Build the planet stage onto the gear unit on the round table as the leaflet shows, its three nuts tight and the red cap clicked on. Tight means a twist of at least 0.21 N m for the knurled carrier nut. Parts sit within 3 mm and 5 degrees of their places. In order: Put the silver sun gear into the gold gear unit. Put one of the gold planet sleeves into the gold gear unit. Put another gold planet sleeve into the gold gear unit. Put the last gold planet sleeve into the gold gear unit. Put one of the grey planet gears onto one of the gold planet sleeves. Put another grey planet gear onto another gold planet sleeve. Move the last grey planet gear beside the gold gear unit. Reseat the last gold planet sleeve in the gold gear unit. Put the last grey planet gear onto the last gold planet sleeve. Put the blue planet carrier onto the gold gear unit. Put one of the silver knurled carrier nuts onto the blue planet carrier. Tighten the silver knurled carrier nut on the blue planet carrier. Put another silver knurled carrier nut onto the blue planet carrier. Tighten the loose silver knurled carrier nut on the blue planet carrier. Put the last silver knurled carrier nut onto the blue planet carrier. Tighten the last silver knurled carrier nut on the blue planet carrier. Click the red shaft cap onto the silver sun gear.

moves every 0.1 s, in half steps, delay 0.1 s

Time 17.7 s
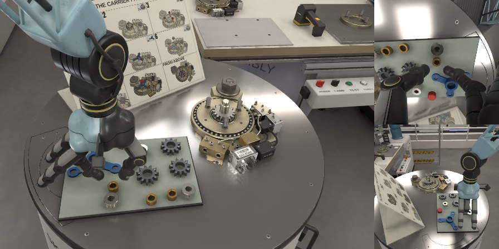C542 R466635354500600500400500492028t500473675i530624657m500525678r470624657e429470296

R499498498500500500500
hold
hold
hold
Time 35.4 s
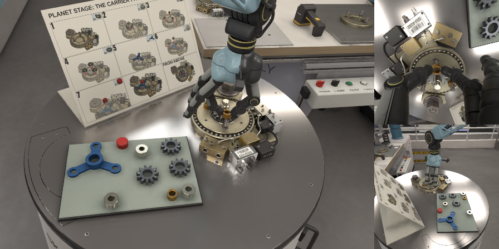C542 R531629405499600499401500513015t500480675i530598675m500519677r470595676e469508322

hold
hold
R502500499
R502504499
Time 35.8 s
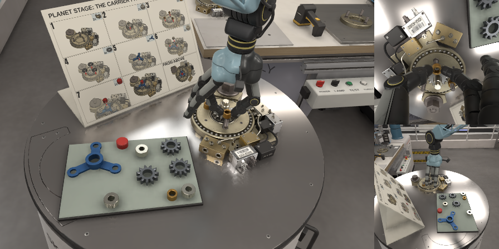C542 R531629405500600500401500513015t500480675i530598675m500519677r470595676e469508322

R502506499
R502508499
R502506499
R500506500
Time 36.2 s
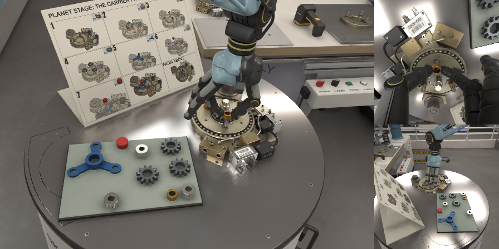C542 R531630405500600500401500513015t500480675i530598675m500519677r470595676e469508322

R500506500
R500506500
R500508500
R499508498
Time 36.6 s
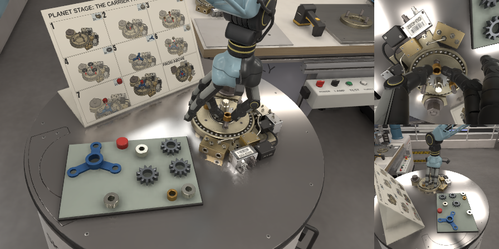C542 R532632405500600500401500513015t500480675i530598675m500519677r470595676e469509322

R499510498
R500510500
R500510500
R500510500
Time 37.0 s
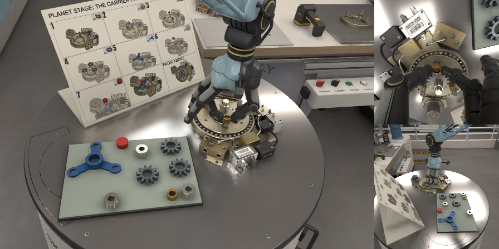C542 R532634405500600500401500513015t500480675i530598675m500519677r470595676e470510323

R500510500
R500510500
R500510500
R500510500
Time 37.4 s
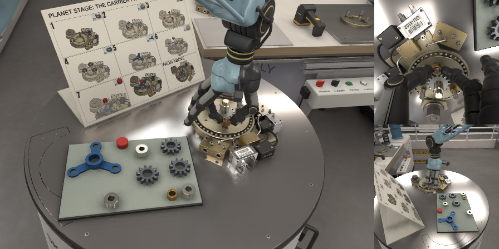C542 R532636405500600500401500513015t500480675i530598675m500519677r470595676e470511323

R500510500
R500510500
R500510500
R500510500
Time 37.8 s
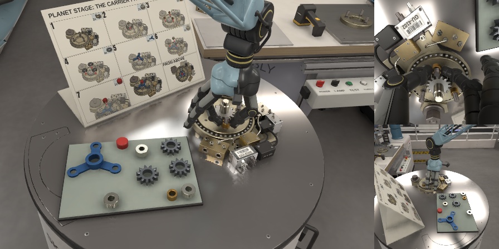C542 R532638405500600500401500513015t500480675i530598675m500519677r470595676e471512323

R500510500
R498510501
R500500500
hold
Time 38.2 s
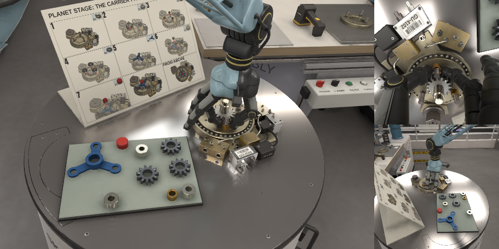C542 R532639405500600500401500513015t500480675i530598675m500519677r470595676e471512324

R500500500
hold
hold
hold
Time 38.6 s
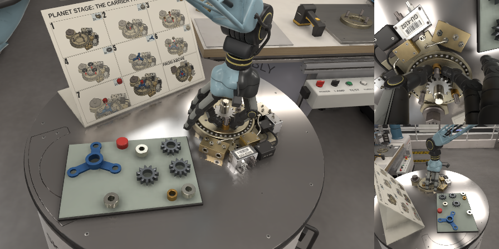C542 R532639405500600500401500513015t500480675i530598675m500519677r470595676e471512324

R498498501t500511496m500481493
R498496501t500501500m500498500
R500494500t500499500m500501500
R500488500
R500468500t500500499m500500499
R496446493500502500500t500500499m500500499
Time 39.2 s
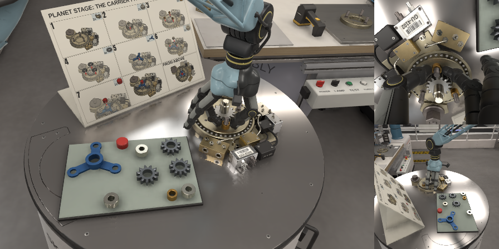C542 R532638405500600500401500513020t500478675i530598675m500521678r470595676e471512323

R478438464500516500500t500498499m500502499
R458446430500530500500m500502500
R443462404500540500500t500497501i500510494r500511494
R434478395501546502500i500516490m500502501r500517491
